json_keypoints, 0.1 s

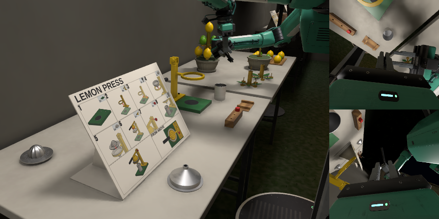R 447 -145 232, -44 90 0, -75 -37 55, 24. L 444 -100 257, -11 -7 -99, 44 -90 1, 5. Base. Camera 158 1221 500, 38 -84 -39, -91 -41 0
{"right": {"points": [500.7, -252.9, 232.8, 463.9, -137.2, 220.2, 430.7, -153.6, 244.4]}, "left": {"points": [457.8, -91.8, 375.5, 449.8, -111.1, 256.7, 439.0, -89.1, 256.4]}, "base": [0.0, 0.0, 0.000]}

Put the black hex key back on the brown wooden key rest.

{"right": {"points": [497.1, -245.8, 231.3, 459.8, -130.3, 218.7, 426.7, -146.8, 243.0]}, "left": {"points": [457.9, -91.8, 375.6, 449.0, -109.0, 256.7, 440.2, -91.1, 256.5]}, "base": [0.0, -0.1, 0.000]}
